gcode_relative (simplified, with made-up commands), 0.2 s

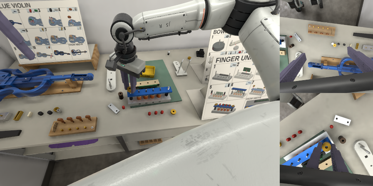R 452 -104 121, 0 0 -100, 82 58 0, 27. L 483 219 346, 0 0 -100, 0 100 0, 128. Base. Head -22 53. Camera 139 -28 510, 56 -22 -80, -37 -93 0

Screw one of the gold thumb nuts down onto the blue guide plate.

T1 G91 G1 X-0.2 Y0.1 Z-3.5 A0.0 B0.0 C0.0 S22.0
